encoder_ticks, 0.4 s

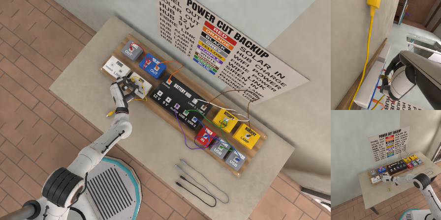R joints -31 46 104 -24 -58 -42, 673 482 71, 87 35 -35, -37 93 3, 1, tips 24 51 155, 26 81 157, 9 64 89, -14 61 80, -31 59 73. Torso joints 487. Base. Camera 651 96 1277, 7 13 -99, 86 -51 0
1695,2570,3230,1780,1391,1576,1,24,51,155,26,81,157,9,64,89,-14,61,80,-31,59,73,487,0,0,2048

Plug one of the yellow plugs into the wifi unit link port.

1695,2577,3230,1792,1380,1573,0,27,67,147,29,67,149,9,64,89,-14,61,80,-31,59,72,487,0,0,2048
